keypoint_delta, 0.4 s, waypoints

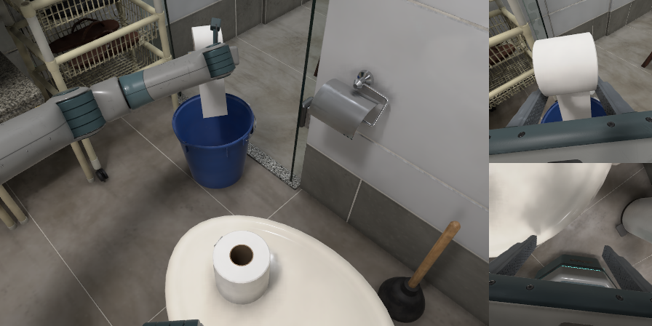R -77 688 113, 0 100 0, -1 0 -100, 128. L -110 676 1014, -17 50 85, 98 -1 20, 81. Camera 1177, -1 75 66, 100 1 0

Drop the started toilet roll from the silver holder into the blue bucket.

R500500500500500500500500500 L500659489485515492496513484
